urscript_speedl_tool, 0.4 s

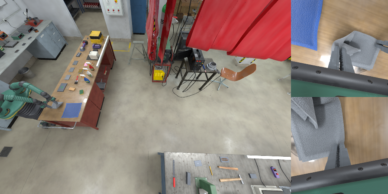R -1663 1662 680, 15 99 1, 6 0 -100, 4. L -1517 1574 726, 0 99 -10, -100 -1 -7, 5. Base. Camera 1745, 2 88 48, 100 -2 0

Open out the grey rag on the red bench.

speedl(in_tool([0.038, 0.065, -0.142, 0.16, 0.10, -0.97]), a=5) # right
rq_move(242) # right
speedl(in_tool([-0.019, 0.003, -0.058, 0.00, 0.01, 0.01]), a=5) # left
rq_move(252) # left
set_base([0.000, 0.000, 0.000])
